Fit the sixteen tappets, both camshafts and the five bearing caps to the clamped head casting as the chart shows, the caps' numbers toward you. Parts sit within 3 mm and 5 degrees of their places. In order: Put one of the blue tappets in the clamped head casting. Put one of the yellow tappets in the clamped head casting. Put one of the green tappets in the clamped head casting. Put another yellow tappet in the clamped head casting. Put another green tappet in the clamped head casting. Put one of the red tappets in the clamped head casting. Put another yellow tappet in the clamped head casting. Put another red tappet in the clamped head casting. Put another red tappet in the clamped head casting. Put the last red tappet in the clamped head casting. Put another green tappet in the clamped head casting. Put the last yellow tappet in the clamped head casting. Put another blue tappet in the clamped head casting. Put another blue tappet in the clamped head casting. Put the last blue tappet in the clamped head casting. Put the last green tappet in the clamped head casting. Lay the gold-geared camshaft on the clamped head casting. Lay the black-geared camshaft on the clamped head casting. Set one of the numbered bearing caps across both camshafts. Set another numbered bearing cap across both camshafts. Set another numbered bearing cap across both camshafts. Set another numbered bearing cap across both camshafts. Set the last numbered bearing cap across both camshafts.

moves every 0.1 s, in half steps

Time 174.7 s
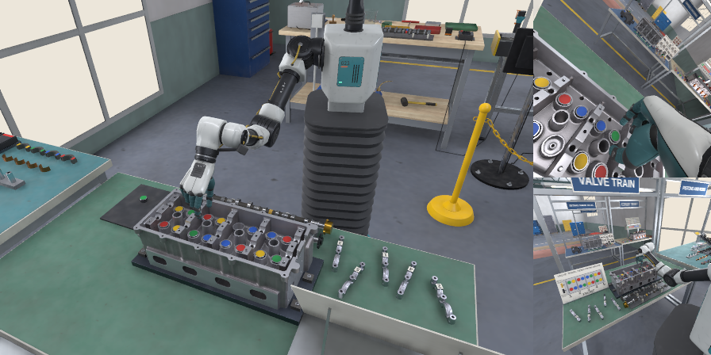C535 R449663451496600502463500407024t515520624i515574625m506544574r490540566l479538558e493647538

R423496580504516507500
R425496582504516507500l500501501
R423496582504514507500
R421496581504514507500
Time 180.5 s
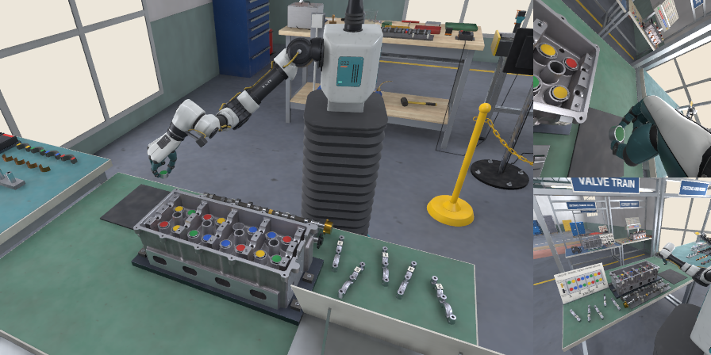C535 R413664498480595522424500435012t516528624i515565625m507545562r490542556l478541551e467647574

R593488435
R593492435
R593496437
R593496437
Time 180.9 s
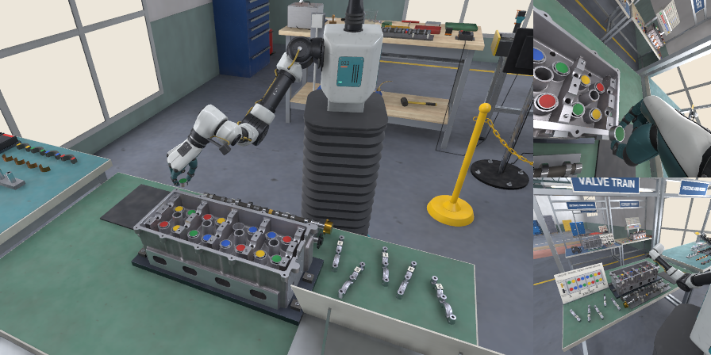C535 R432663484480595522424500435012t516528624i515565625m507545562r490542556l478542551e484655556

R593496437
R593496437
R590496438
R593498437
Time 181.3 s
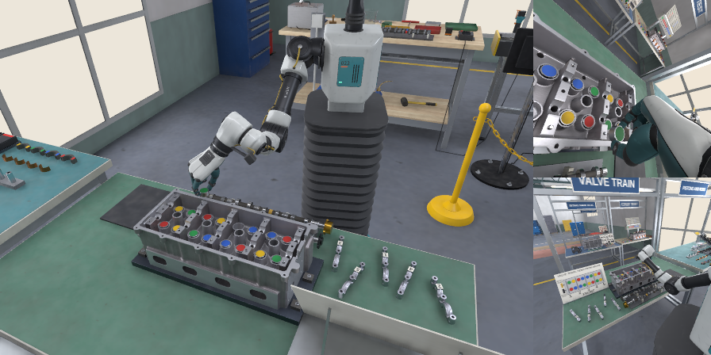C535 R450663470480595523424500435012t516528624i515565625m507545562r490542556l478542551e502655541

R593500437
R593502437
R588510440
R582522444
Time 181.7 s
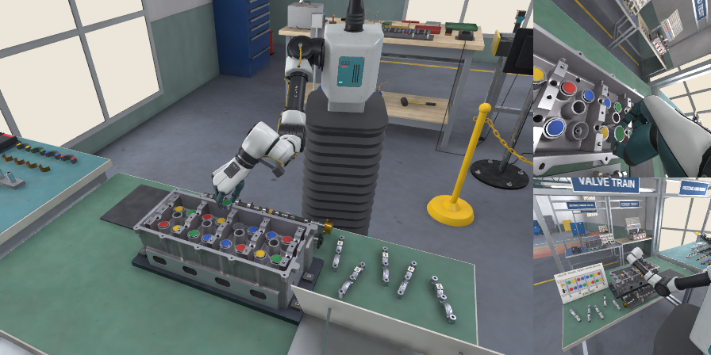C535 R469665457480595523424500435012t516528624i515565625m507545562r490542556l478542551e518651531

R556538464
R528544483
R509534498
hold
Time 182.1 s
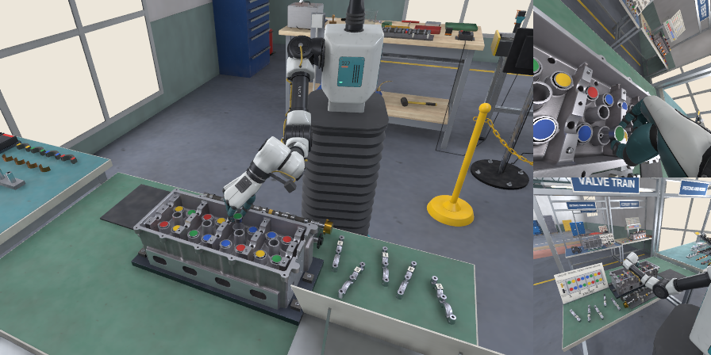C535 R474673453480595523424500435012t516528624i515565625m507545562r490542556l478542551e524651530

R501496502498500499500
hold
hold
R501506502
R501516504
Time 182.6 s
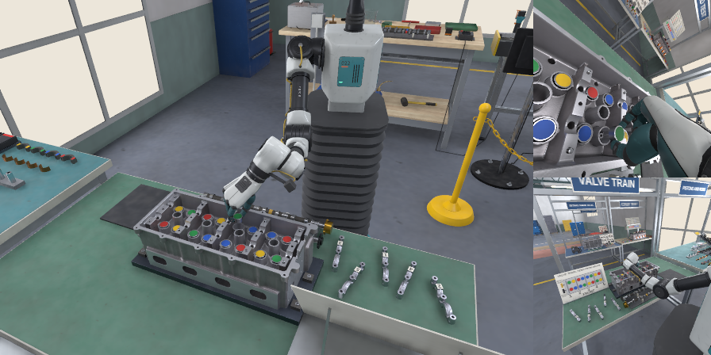C535 R474674453480596522424500435012t516528624i515565625m507545562r490542556l478542551e524652531

R500522506
R501520504
R501516502
R502510501
